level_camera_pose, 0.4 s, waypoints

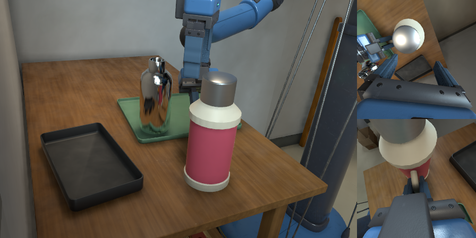R 83 343 679, 13 71 -69, -98 0 -18, 18. L 48 177 580, 0 100 0, -24 0 -97, 94. Base. Camera 461, 3 46 89, 100 -7 0
R521586420513571431402500482018 L512544395500600500476500403094 B500500500

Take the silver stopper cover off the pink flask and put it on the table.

R513586415503571429400500496000
